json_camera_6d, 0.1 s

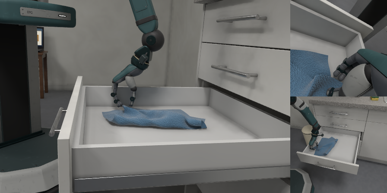R -71 22 892, 7 99 11, -94 3 35, 28, tips 15 25 124, 21 68 126, 4 69 126. Camera 738, 5 -97 -23
{"arm": {"position": [-0.071, 0.022, 0.892], "rotation": [-0.339, 0.129, -0.932, -0.938, 0.028, 0.345], "gripper": 0.028, "thumb": [0.015, 0.025, 0.124], "index": [0.021, 0.068, 0.126], "middle": [0.004, 0.069, 0.126]}}

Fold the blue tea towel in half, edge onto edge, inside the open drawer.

{"arm": {"position": [-0.071, 0.003, 0.883], "rotation": [-0.365, 0.116, -0.924, -0.927, 0.048, 0.372], "gripper": 0.028, "thumb": [0.015, 0.025, 0.124], "index": [0.021, 0.068, 0.126], "middle": [0.004, 0.068, 0.126]}}
